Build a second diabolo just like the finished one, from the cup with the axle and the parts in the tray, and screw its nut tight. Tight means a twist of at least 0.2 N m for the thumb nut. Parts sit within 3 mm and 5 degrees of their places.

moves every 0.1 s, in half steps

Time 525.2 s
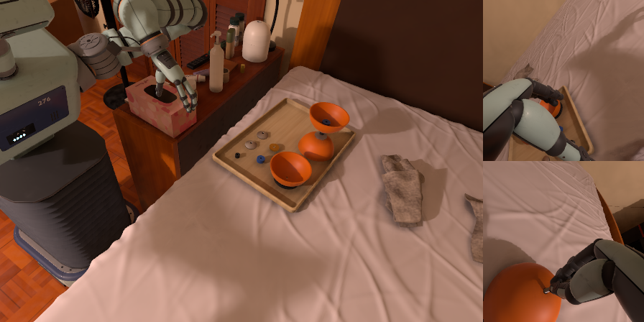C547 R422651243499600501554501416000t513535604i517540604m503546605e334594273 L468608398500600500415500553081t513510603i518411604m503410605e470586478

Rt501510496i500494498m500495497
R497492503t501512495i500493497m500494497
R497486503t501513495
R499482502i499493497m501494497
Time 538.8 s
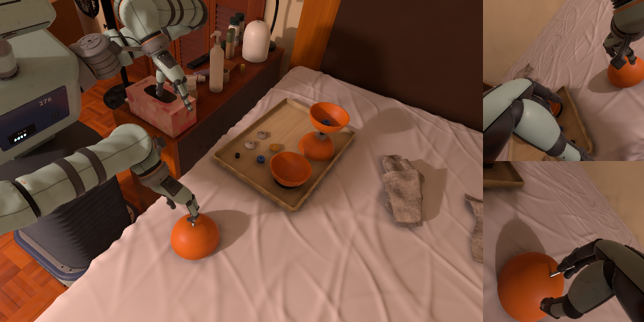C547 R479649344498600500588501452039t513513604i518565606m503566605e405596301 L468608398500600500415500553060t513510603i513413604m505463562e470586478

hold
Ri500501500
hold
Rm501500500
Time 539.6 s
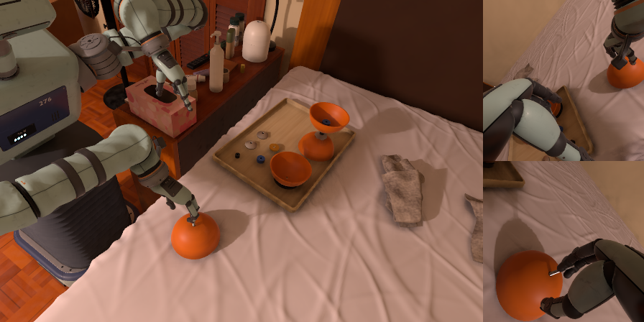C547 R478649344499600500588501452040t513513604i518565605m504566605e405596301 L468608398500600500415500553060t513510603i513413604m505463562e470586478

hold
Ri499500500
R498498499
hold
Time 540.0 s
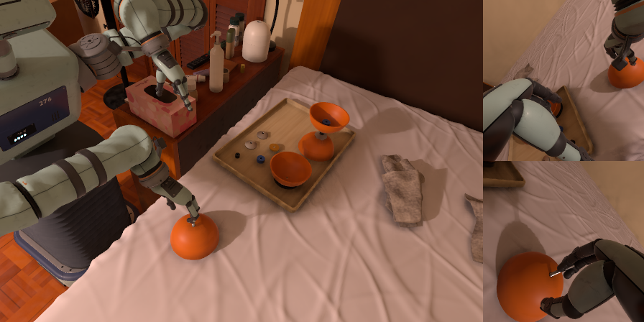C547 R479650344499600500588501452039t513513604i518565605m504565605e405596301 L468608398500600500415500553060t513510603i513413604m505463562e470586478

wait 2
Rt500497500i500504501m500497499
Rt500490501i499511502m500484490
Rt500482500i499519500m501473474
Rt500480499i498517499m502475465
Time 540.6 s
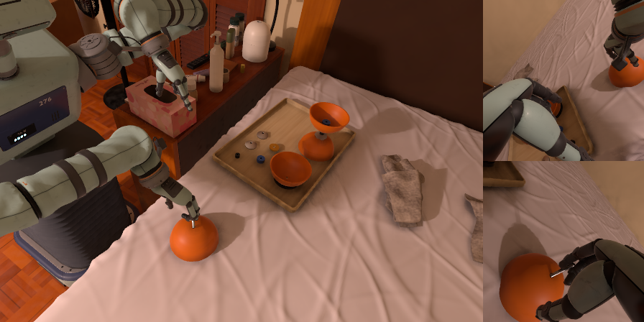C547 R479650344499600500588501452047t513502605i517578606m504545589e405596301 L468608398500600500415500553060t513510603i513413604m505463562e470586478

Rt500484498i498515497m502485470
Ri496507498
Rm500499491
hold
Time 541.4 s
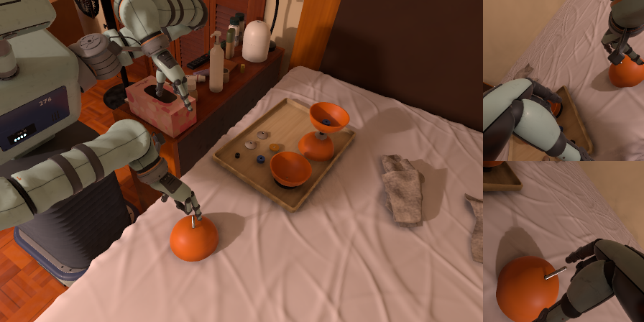C547 R478645344499600500588501452060t513489603i513589604m505536563e404594301 L468608398500600500415500553060t513510603i513413604m505463562e470586478

R499446502503502500500t500501500
R498456499513508500500
R495470496521514502500i500499500
R496476492525516505500
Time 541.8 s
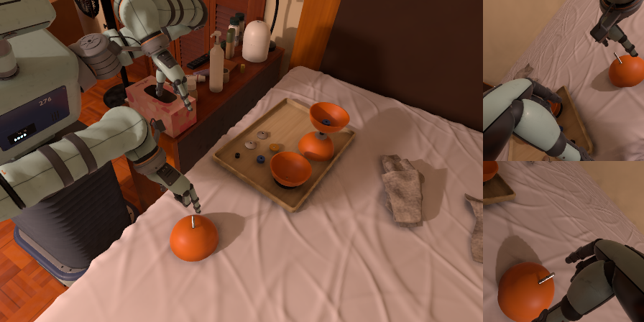C547 R478637345498600509585506447059t513490603i513588604m505536563e403590301 L468608398500600500415500553060t513510603i513413604m505463562e470586478

R496478489525516505500t500502501i500498501
R495480490525516505500t500501501i500500501
R495480490525518505500t500502501i500498501
R493482489526518504500t500501500i500499500e492522485
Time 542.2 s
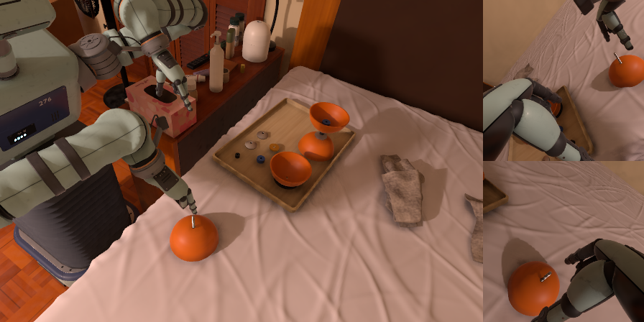C547 R478632343496595531576523439057t513492604i513586605m505536563e401592298 L468608398500600500415500553060t513510603i513413604m505463562e470586478

R492484485526516504500
R492482485523516504500
R492484485523518504500t500501500i500501499
R491486482526516504500
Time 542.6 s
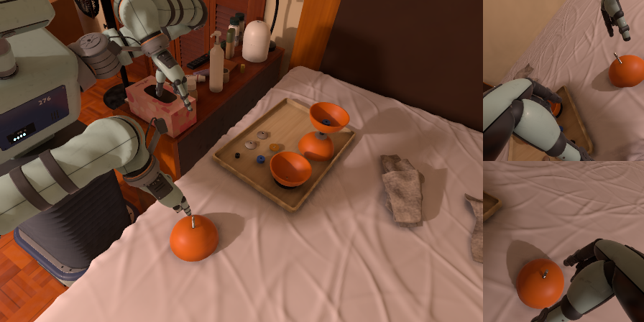C547 R477629340499588548566537435054t513493604i513583606m505536563e398595294 L468608398500600500415500553060t513510603i513413604m505463562e470586479

R491486479526516504500
R490486478525518505500
R488486480525516505500t500501500i500502499
R488488480525516505500
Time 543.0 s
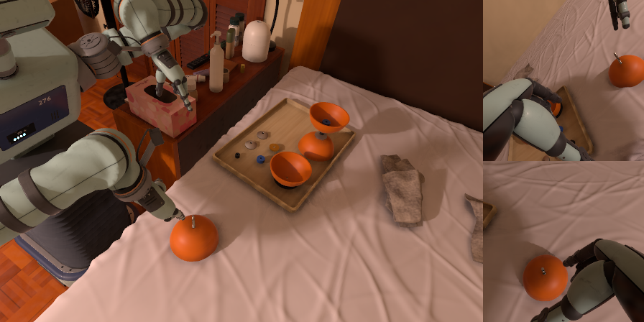C547 R475627336503578562558550435053t513493604i513582606m505536563e394599290 L468608398500600500415500553060t513510603i513413604m505463562e470585479

R487490478525516505500t500502500
R487492476526516504500t500501500
R488494477526516504500i500503499
R488494474525518505500
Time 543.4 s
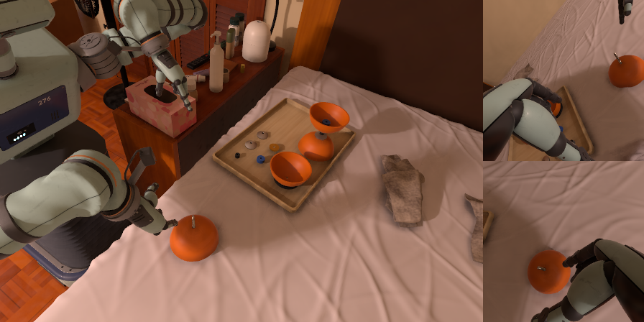C547 R473625332509565576548564440051t513495604i513580606m505536563e390603285 L468608398500600500415500553060t513510603i513413604m505463562e470586479

R488494474525518505500t500501500i500502499
R486494473523516504500t500505501m500500499
R483494470523516504500t500510501i500498500m500500498
R483494470526516504500t500501501i500503499m500501500
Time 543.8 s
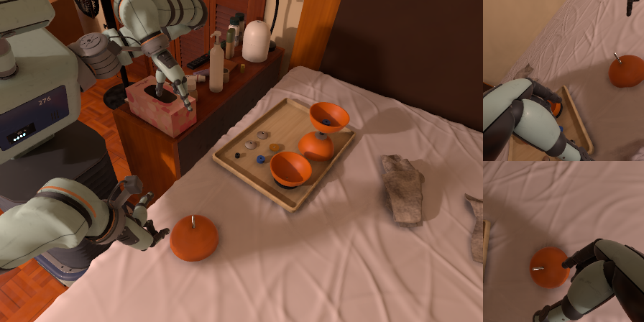C547 R470624325519548586536578448043t513501605i513577607m505536562e384608281 L468608398500600500415500553060t513510603i513413604m505463562e470586479

R483492470526516504500t500505501i500501500m500500499
R483494470525516505500t500496499i500507498m500500501
R482498469525516505500t500500499i500505499e478532489
R482498466525516505500t500507500i500496500m500500499
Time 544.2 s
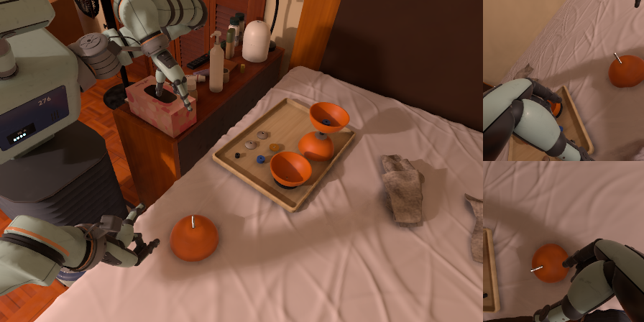C547 R467623318529532590527588460046t513500605i513580606m505536562e378614278 L468608398500600500415500553060t513510603i513413604m505463562e470586479

R483496465526516504500t500499500i500501499m500501500
R481496463526516504500m500500501
R479498463525516505500t500501500i500502500m500500501
R477498462525518505500t500508500i500495501m500500498
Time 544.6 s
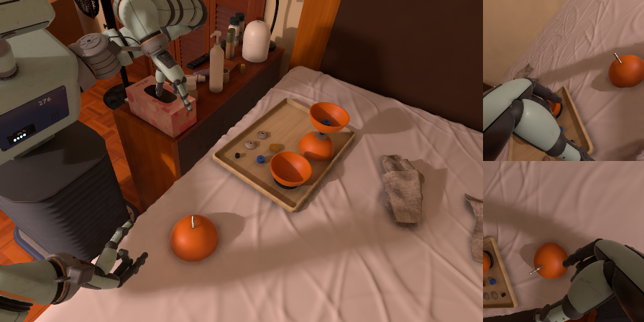C547 R464622309540515590520595475044t513502605i513580606m505537563e371619276 L468608398500600500415500553060t513510603i513413604m505463562e470586479

R477500462525518505500t500499500i500501500m500500499
R479500466523514504500t500503500i500495500
R483500470519512503500t500495499i500505498m500500501
R488500477514510502500t500499500i500502500
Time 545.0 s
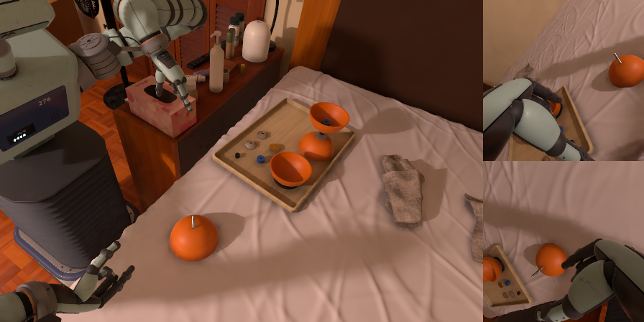C547 R460622302549503587515598488040t513504605i513577606m505537562e364623274 L468608398500600500415500553060t513510603i513413604m505463562e470586479

R490498484510506501500t500507500i500494500m500500499
R494498492504504501500t500498500i500499500m500500501
hold
R499496502500500500500m500500501
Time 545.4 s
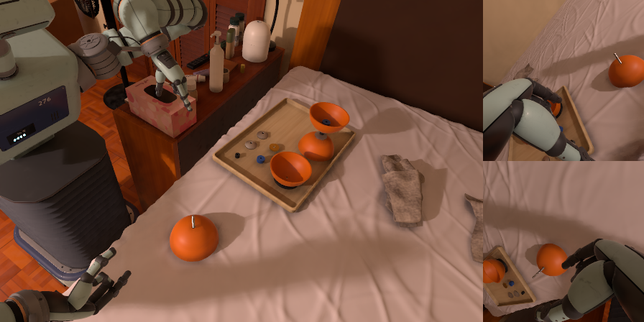C547 R459623300552499585514599492042t513502605i513577606m505537562e362624274 L468608398500600500415500553060t513510603i513413604m505463562e470586478

hold
hold
R499496504t500499500 B500499500
R501496508 B501497500
R501498511 B502495500
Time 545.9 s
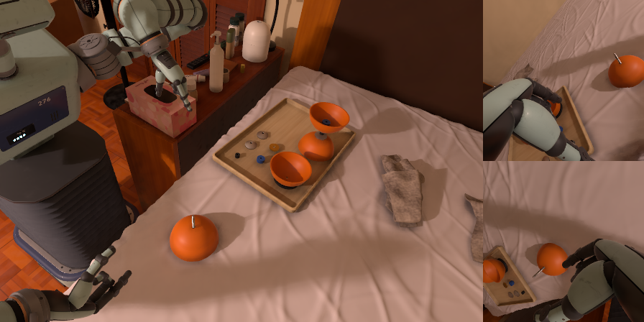C547 R460622300552500585514599492045t513500605i513578606m505537563e362624273 L467608398500600500415500553060t513510603i513413604m505463562e470586478

R501498511 B502494500
R503498515 B502492500
R502496523 B503490500
R502496525 B503489500
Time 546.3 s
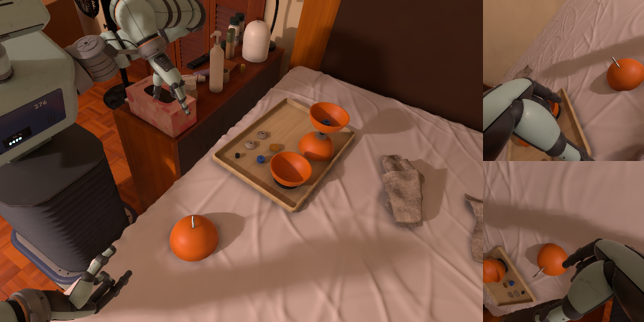C547 R460622300552499585514599492045t513500605i513578606m505537563e362625270 L466608394500600500415500553060t513510603i513413604m505463562e469586474

R505498522 B503488500
R505498525 B504486500
R505498528 B504486500
R507498529 B504485500
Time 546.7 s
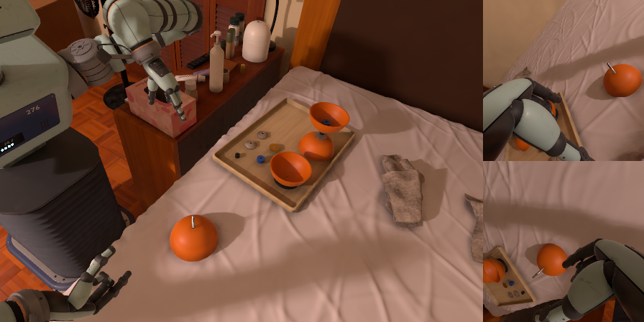C547 R460623300552499585514599492045t513500605i513578606m505537563e362626265 L465608388500600500415500553060t513510603i513413604m505463562e468586469

R506496534 B505485500
R504496529 B505485500
R507496529 B504485500
R505496528 B504486500
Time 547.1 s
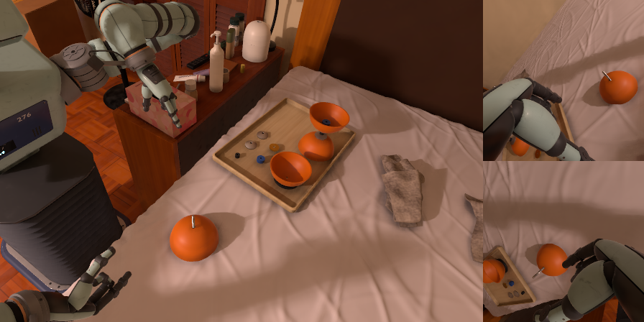C547 R460623300552499585514599492045t513500605i513578606m505537563e363627259 L463608381500600500415500553060t513510603i513413604m505463562e466586462

R502496528 B504487500
R504498527 B503488500
R506498524 B503489500
R503496521 B503490500
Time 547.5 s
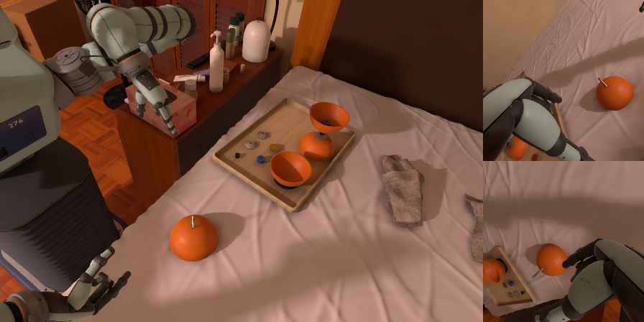C547 R459623300552499585514599492045t513500605i513578606m505537563e364627255 L462608376500600500415500553060t513510603i513413604m505463562e464586456

R501496517 B502492500
R502496513 B502494500
R501496511 B502495500
hold
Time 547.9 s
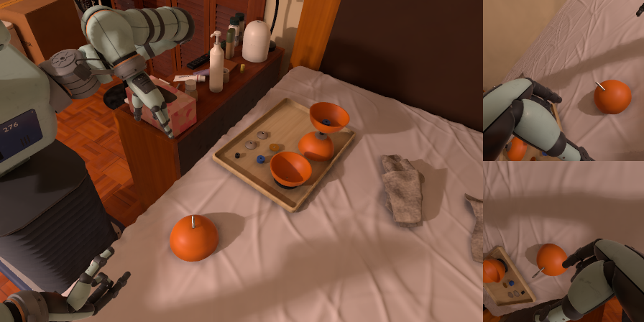C547 R459622299552499585514599492045t513500605i513578606m505537563e365627252 L461608373500600500415500553060t513510603i513413604m505463562e463586453

hold
R499496504
hold
hold
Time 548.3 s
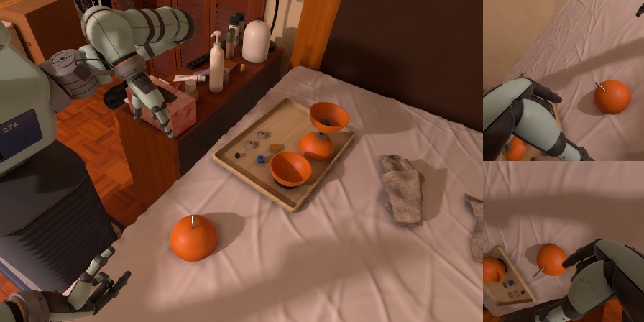C547 R459622300552499585514599492045t513500605i513578606m505537563e365628252 L461608373500600500415500553060t513510603i513413604m505463562e463586453

hold
L509500511500498500500t500499500i500499500
L523502522t500498501i500501500
L538508535500496500500t500494502i500505502
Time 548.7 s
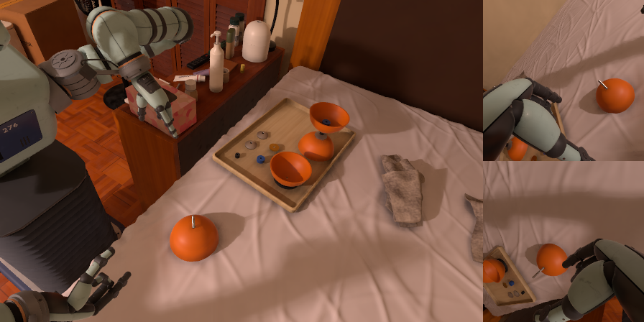C547 R459623299552499585514599492045t513500605i513578606m505537563e365628252 L462608374500600500415500552059t513510603i513412604m505463562e462587456

L549514544500494500500t500497501i500502501
L557522554500492500500
L560528559501490498500t500498500i500501500
L560528559501490498500t500494501i500506501
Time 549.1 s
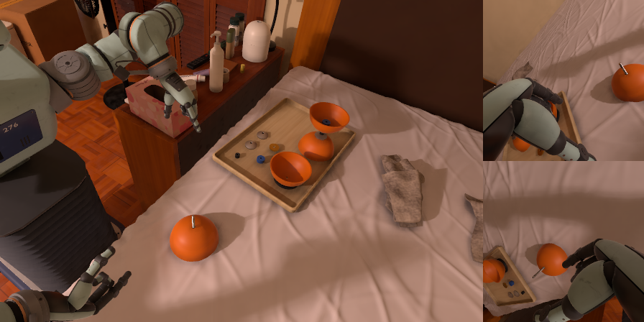C547 R460623300552499585514599492045t513500605i513578606m505537563e365628252 L476614386500600501412499547054t513506605i513416605m505463562e452588470

L560530556498492499500t500498500i500501500
L561534555498492499500t500496501i500502500
L560536553501490498500t500485501i500511501m500500497
L555540552501490498500t500499498i500497498m501500500
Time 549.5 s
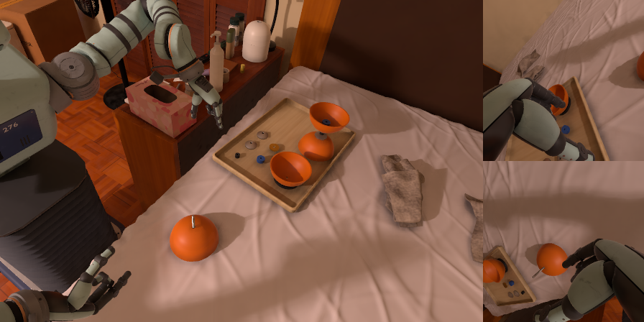C547 R459622300552499585514599492045t513500605i513578606m505537563e365628252 L488621397500600500409500542046t513502605i513423607m505463562e441584477

L552542550498492499500t500500496i500494497m500500501
L551542548498492499500t500504493
L550544550501490498500t500500493i500497494
L550546550501490498500t500498494i500501493
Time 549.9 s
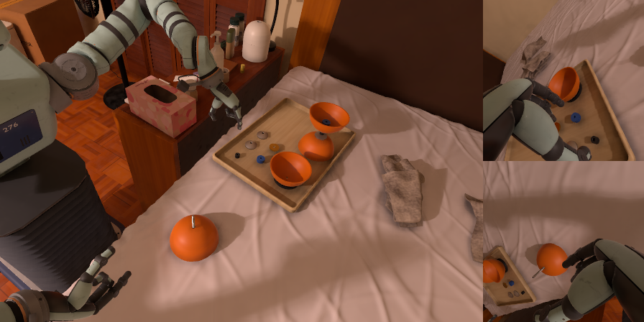C547 R460622300552499585514599492045t513500605i513578606m505537563e365628252 L501631408500600500407500536043t513498601i513421605m505463563e438582479

L548546546500490500500t500497495i500503494
L545548543500490500500i500504494
L543554542500492500500t500495498i500504500m500500499
L543560539498492499500t500487498i501513500m500500497
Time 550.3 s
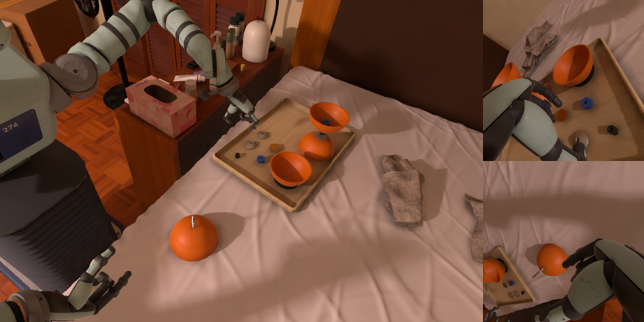C547 R460623300552500585514599492045t513500605i513578606m505537563e365628252 L512642419499600500404499529038t513495595i513426598m505463563e440584478

L540562536500490497500t500497496i500503494m500500499
L532560533501490498500t500498500i500503498
L524554528500492500500t500495500i500506498m500500498
L517544520t499502498i499499496m500500501
